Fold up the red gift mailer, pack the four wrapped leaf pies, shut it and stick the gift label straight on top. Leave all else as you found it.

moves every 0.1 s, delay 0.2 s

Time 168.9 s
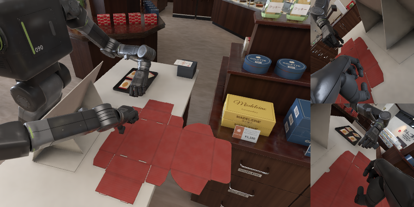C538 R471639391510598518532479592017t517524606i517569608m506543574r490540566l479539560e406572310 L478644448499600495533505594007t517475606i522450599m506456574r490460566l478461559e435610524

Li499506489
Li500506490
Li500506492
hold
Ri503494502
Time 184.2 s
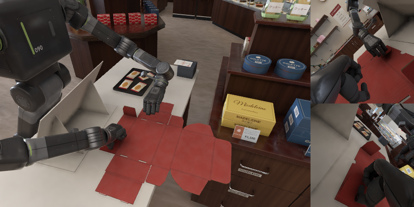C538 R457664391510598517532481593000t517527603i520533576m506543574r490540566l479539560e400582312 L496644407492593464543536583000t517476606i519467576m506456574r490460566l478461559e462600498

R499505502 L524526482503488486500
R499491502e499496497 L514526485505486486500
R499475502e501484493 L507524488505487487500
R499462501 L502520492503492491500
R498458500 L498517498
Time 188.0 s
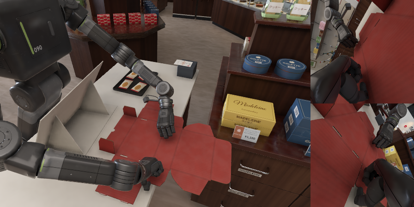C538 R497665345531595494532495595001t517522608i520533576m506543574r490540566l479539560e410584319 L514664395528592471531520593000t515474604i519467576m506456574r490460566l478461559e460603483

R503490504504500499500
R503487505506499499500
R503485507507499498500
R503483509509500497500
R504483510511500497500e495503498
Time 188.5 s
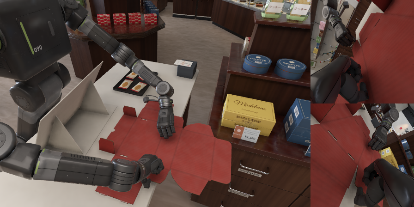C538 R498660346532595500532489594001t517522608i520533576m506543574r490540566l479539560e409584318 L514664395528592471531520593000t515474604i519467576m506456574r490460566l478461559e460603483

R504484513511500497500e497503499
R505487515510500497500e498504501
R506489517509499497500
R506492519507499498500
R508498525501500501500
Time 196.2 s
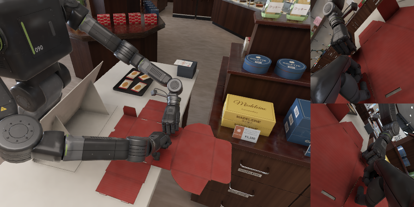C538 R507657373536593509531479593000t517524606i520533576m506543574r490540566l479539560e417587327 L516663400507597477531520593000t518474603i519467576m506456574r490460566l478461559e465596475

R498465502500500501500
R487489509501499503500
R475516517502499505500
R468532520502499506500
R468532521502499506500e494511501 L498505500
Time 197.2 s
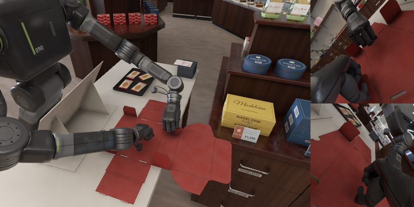C538 R487661386523596514531479593000t517524606i520533576m506543574r490540566l479539560e413582320 L516657399506597477531520593000t517476606i519467576m506456574r490460566l478461559e466596478

R500514500 L499463504
R499514500 L499483520501500500500
L499504538503500501500
L498517548503500501500
L497519550503500501500
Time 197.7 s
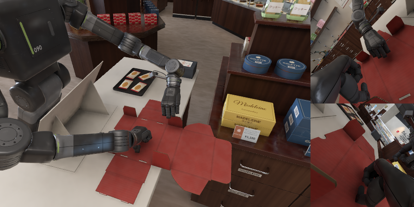C538 R486664387523596512532481593000t516526605i520533576m506543574r490540566l479539560e413585322 L515641405507597477531519593000t517476606i519467576m506456574r490460566l478461559e469591489

R499513501 L496519549504500501500
L496518547504501500500e490500531
L496518546504501500500e490498529
L496519546504500501500
L497518546504500501500
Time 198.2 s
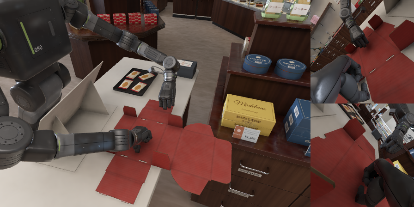C538 R486664386523597511532482593000t517526605i520533576m506543574r490540566l479539560e413584322 L513651431507598484532513594000t517476606i519467576m506456574r490460566l478461559e464594508

L496517547504500500500
L496516548504500500500
L496516543504500500500
L498518526
L499518507
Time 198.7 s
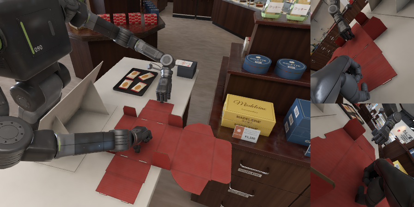C538 R486664386523597511532482593000t517526605i520533576m506543574r490540566l479539560e413584322 L510660457507599490531507595000t517476606i519467576m506456574r490460566l478461559e457593521

L500512498
L500505496
L500500495
L500500494
L500500494
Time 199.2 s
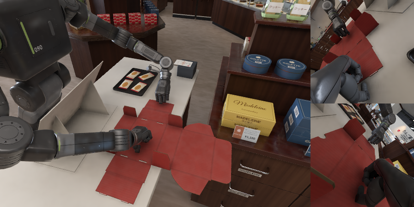C538 R486664387523597511532482593000t517526605i520533576m506543574r490540566l479539560e413584322 L509666460507599492531506595000t517476606i519467576m506456574r490460566l478461559e455595523

L500500493
L499500493
L500500494
L500500495
hold
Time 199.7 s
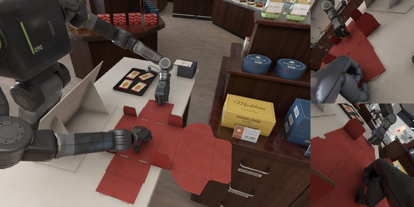C538 R486664387523597511532482593000t517526605i520533576m506543574r490540566l479539560e413584322 L509665458508599492531505595000t517477607i519467576m506456574r490460566l478461559e455595522

hold
L500500496
L500499496
L500497496e503496501
L500494496
L500491496498500501500
L500490496496500502500
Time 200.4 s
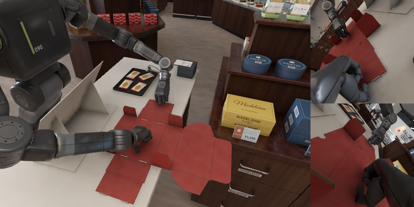C538 R486664387523597511532482593000t517525605i520533576m506543574r490540566l479539560e413584322 L508664458507599492531505595001t517478608i519467576m506456574r490460566l478461559e455594522

L500487495494501502500
L499484493493501503500
L499482491491500503500
L499482489489500504500
L498483487489500504500
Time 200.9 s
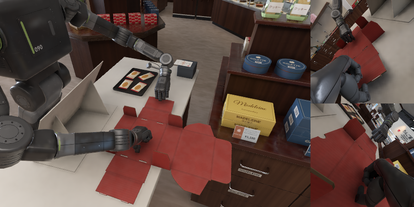C538 R486664387523597511532482593000t517525605i520533576m506543574r490540566l479539560e413584322 L508658457504599484531514594001t517478608i519467576m506456574r490460566l478461559e455593524

L497485485490500504500
L497486482492501503500
L496488480493501503500
L495492478
L495496478498500501500
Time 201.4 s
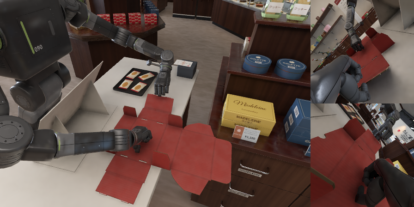C538 R486664387523597511532482593000t516525605i520533576m506543574r490540566l479539560e413584322 L506649451499595468530531590000t518477606i519467576m506456574r490460566l478461559e454594525

L495498479
L495501482
L497503488
L500502497
L505492514501500500500
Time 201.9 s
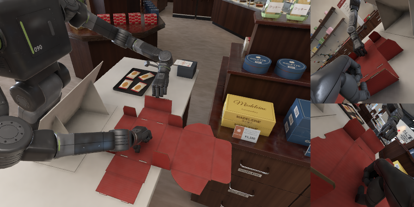C538 R486664387523597511532482593000t516526605i520533576m506543574r490540566l479539560e413584322 L503645442498594465530534589000t517474604i519467576m506456574r490460566l478461559e455595523

L509483527503500499500e501484518
L509484521
hold
hold
hold
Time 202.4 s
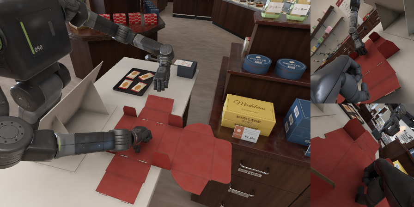C538 R486664387523597511532482593000t516526605i520533576m506543574r490540566l479539560e413584322 L505640450499595467530531590000t517475606i519467576m506456574r490460566l478461559e455591528

hold
hold
L503501499
L504502499
hold
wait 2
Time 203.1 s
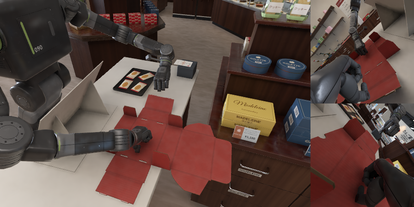C538 R486664387523597511532482593000t516526605i520533576m506543574r490540566l479539560e413584322 L506641449499595467530531590000t517475606i519467576m506456574r490460566l478461559e455591527

Lt500501502i500500506
Lt501507510i501492529
Lt501520517i501464548
Lt501529514i498438539
Lt500527506i497441515
Lt498515500i495464497
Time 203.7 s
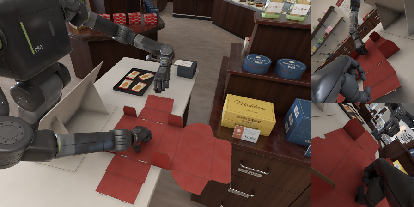C538 R486664387523597511532482593000t516526605i520533576m506543574r490540566l479539560e413584322 L506641449499595467530531590024t518490621i521445620m506456574r490460566l478461559e455591527

Lt497507498
Lt498503499
hold
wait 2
R498501501 Lt500493502i500506502
R498489502 Lt500490502i500512502
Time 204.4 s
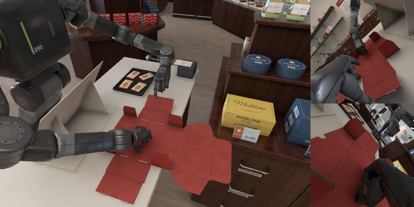C538 R486664387523597511532482593000t516526605i520533576m506543574r490540566l479539560e413584322 L506641449499595467530531590072t515512623i515395623m506456574r490460566l478461559e455591527

R499477502
R497472498 L497498496t500495500
R492482481500500501500e491487486 L490498479502500499500t500497500i500505500
R487494462499500502500e483492483 L484500460505500498500t500497500
R485502453498499503500 L483500450506500498500t500497500i500505500
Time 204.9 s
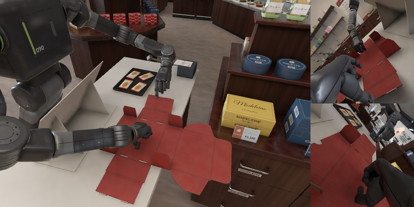C538 R486657387523596513531480593000t517525606i520533576m506543574r490540566l479539560e412580318 L507641449498595467530531590056t515502625i515407626m506456574r490460566l478461559e455591527

R484505453498499503500 L483499449505500498500t500497500i500505500
R485505454497500503500 L483499450505500498500t500497500i500505500
R485505454497500503500 L483499451505500498500t500497500i500505500
R486505454497500503500e485495491 L483500452505500498500t499497500i499505500e514501469
R486505454497500503500e488494492 L482500451505500498500t499497500i499505500
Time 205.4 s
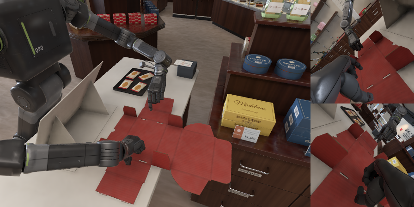C538 R478658364518598510532485594000t517525606i520533576m506543574r490540566l479539560e401578310 L498642425501597477531522593047t515498625i516415626m506456574r490460566l478461559e459594517

R485505454497500503500 L482500450505500498500t500497500i500505500
R484504456497499503500 L483503455505500498500i500505500
R483503455497499503500 L489513472t500497500i500505500
R485503458497500503500 L495524491t500497500i500505500
R490509476 L499532501t500497500i500506500
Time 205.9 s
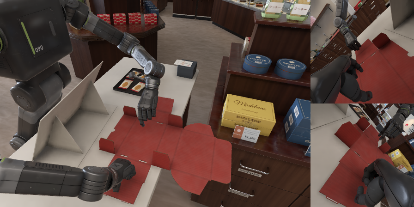C538 R470661340513599505532491594000t517525606i520533576m506543574r490540566l479539560e393576306 L489643400504599486532512594039t515493625i515422626m506456574r490460566l478461559e466595498

R497514496499500501500e506505504 L500531503t500497500i500506500
R501511504 L500525502t500496500i500506500
R502503504 L499519501t500496500i500506500
R500500503 L499516500t500495500i500506500
L499514500t500495500i500506500
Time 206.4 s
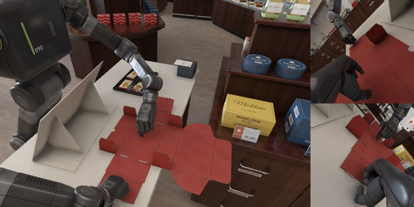C538 R466666329510599503532494595000t517525606i520533576m506543574r490540566l479539560e392577306 L488657397505599487532511594030t515489625i515431626m506456574r490460566l478461559e462600493

R500500503 L499514502i501506500
R502500505 Lt499493500i500506500
R503500507 Lt500493500i501506500
R504499507 Lt500493500i501506500
R504499506 Li501507500
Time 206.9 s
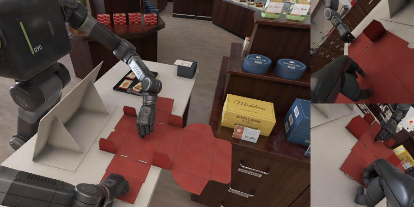C538 R465666330510599502532495595000t517524606i520533576m506543574r490540566l479539560e392577306 L488660397506599488531509595024t515487624i516440626m506456574r490460566l478461559e462601492

R503499505 Lt499492500i500506499
R502500505
R502500504
Lt499491500
Lt500485499i502509497m500500499r500500499
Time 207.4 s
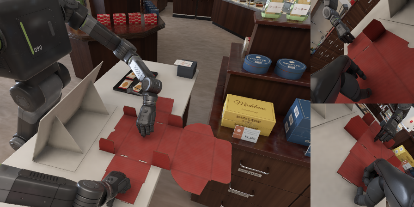C538 R466665332510599502532495595000t517523607i520533576m506543574r490540566l479539560e393577306 L488660397506599489531509595019t516487624i517449625m506456574r490460566l478461559e462601492

Lt502469493i505524488m500500497r500500497l501499498
Lt504454485i508535477
Lt504451481i507529477m500500497r500500497l501500497
Lt506459482i505519484m500500497r500500497l500500498
R502500503 Lt506459482i505519483m500500497r500500497l500500498
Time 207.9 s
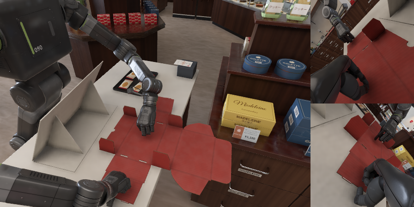C538 R466665333510599502532495595001t517523607i520533576m506543574r490540566l479539560e393577306 L489660397506599489531509595000t515474622i520468617m506456571r490460563l479460557e462601492

R502498503 Lt507459482i505520483m500500497r500500497l500499498
R503495503 Lt507458481m500500497r500500497l501499498
R503492503501500500500 Li505521482m500500497l500499498
R502490503503500499500 Lt508459480m500500497r500499498l500499498
R501487503505500499500 Lt509477488i503513489l500499498
